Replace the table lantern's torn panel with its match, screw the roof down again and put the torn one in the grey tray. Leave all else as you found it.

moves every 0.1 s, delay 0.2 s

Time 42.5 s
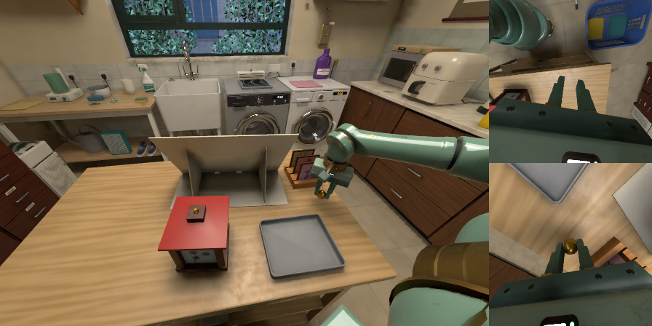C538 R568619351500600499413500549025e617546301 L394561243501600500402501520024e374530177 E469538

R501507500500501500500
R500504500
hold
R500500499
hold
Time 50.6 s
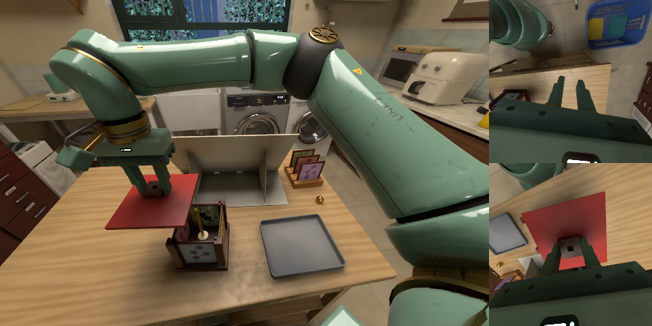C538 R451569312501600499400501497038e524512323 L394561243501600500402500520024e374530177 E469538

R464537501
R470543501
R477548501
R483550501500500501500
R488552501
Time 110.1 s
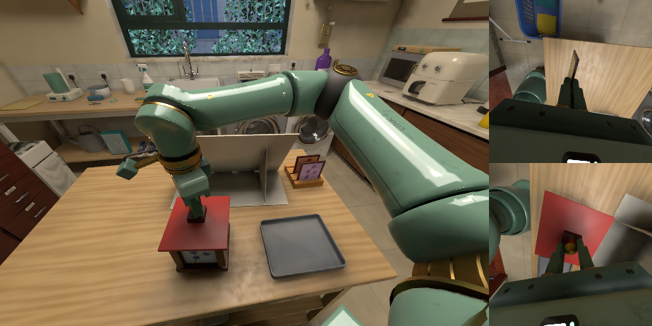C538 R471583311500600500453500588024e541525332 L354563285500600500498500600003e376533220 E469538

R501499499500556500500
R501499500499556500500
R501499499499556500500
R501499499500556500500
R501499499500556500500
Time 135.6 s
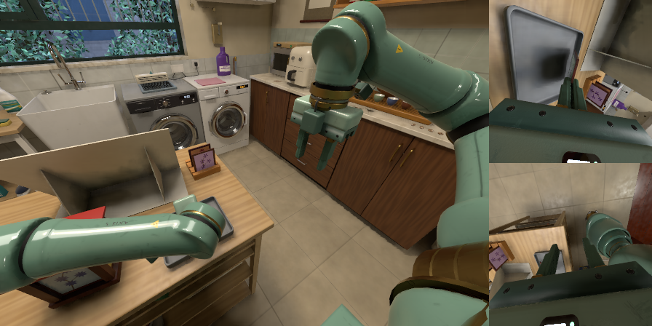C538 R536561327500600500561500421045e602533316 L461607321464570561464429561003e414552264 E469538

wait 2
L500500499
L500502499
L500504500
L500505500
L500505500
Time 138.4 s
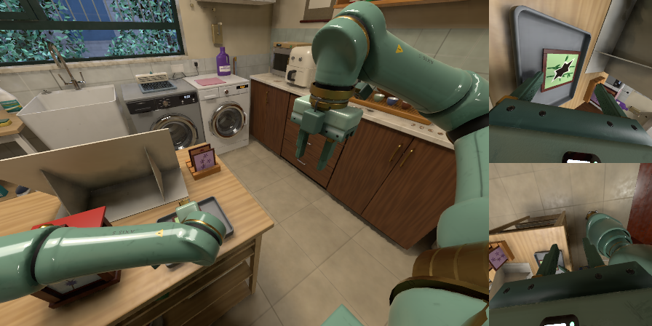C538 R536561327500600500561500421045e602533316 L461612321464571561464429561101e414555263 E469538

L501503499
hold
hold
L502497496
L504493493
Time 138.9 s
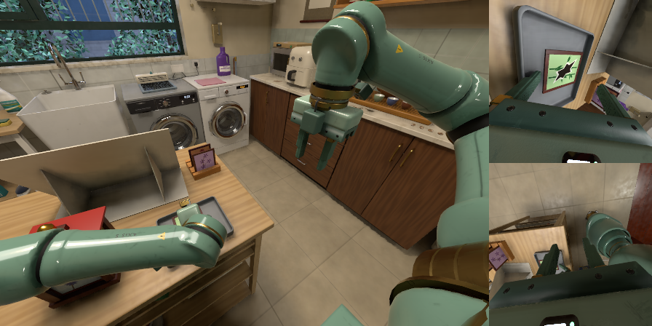C538 R536561327500600500561500421045e602533316 L461613320464571561464429561108e414556263 E469538

L505486491
L506481489
L508473487
L508466487
L507462489
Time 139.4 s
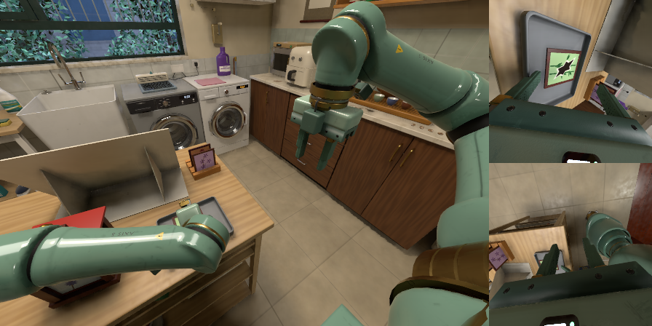C538 R536561327500600500561500421045e602533316 L463608317464571561464429561108e414553264 E469538

L506461491
L505463494
L503466496
L502474497
L501483498
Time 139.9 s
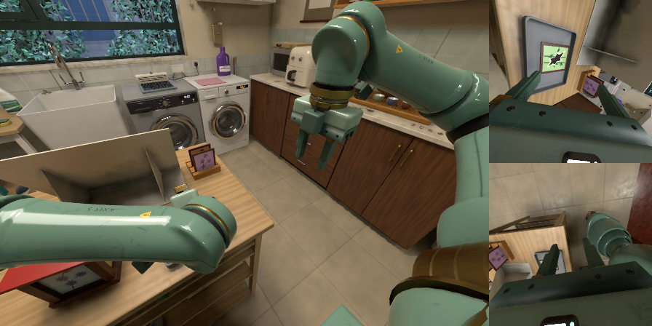C538 R536561327500600500561500421045e602533316 L466590312464571561464429561108e415538265 E469538

L500491499
hold
hold
L500500500
hold
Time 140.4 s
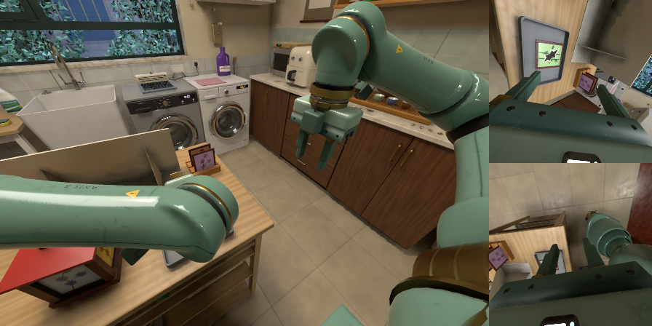C538 R536561327500600500561500421045e602533316 L467582311464571561464429561108e416531264 E469538

hold
hold
hold
hold
hold
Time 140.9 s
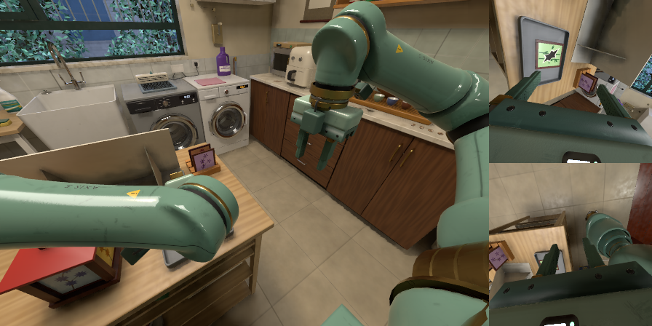C538 R536561327500600500561500421045e602533316 L467582311464571561464429561108e416531264 E469538

hold
hold
hold
hold
hold
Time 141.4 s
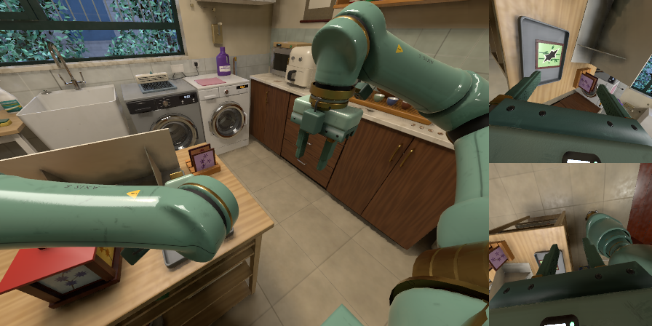C538 R536561327500600500561500421045e602533316 L467582311464571561464429561108e416531264 E469538

done
